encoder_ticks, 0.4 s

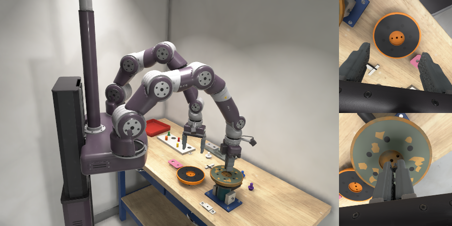R joints -5 39 28 76 0 37 -167, 507 -150 181, -1 -1 -100, -13 -99 1, 9. L joints -29 27 28 97 0 28 83, 394 5 207, 0 0 -100, -80 60 0, 80. Torso joints 828. Base. Camera -33 -990 787, 27 90 -35, 96 -27 4
1991,2496,2366,2918,2043,2464,148,9,1717,2357,2369,3149,2045,2362,2987,80,828,0,0,2048

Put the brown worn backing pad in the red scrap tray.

2109,2546,2329,2852,2039,2518,146,0,1641,2536,2275,2921,2048,2500,3060,94,828,0,0,2048
